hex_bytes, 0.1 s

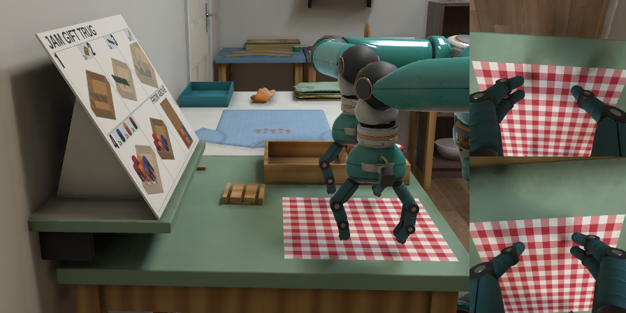R 225 389 1062, 1 100 0, 100 -1 -7, 69, tips 0 -43 146, 12 43 147, -12 42 147. L 215 391 859, 1 100 0, -100 1 6, 70, tips 0 44 146, 12 -43 146, -12 -43 147. Base. Camera 427, 0 29 96, 100 1 0

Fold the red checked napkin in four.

80E7F680E80080080072F8008008008008008008008008007ED80C813800800800719800800800800800800800800800800800800
